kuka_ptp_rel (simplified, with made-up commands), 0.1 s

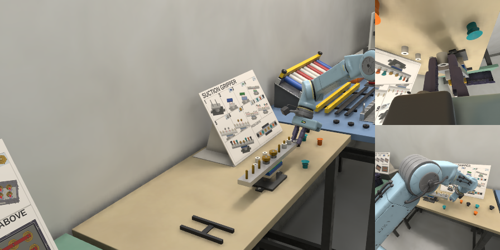R joints 35 49 7 75 3 79 41, 620 -224 81, 13 48 -87, -97 26 0, 16. Torso joints 498. Base. Camera 28 1241 715, 56 -76 -34, -81 -58 -5

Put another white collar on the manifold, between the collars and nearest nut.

PTP_REL {A1 -0.67, A2 -1.67, A3 -0.11, A4 -0.36, A5 -0.67, A6 1.96, A7 0.70}
GRIP(0.0)
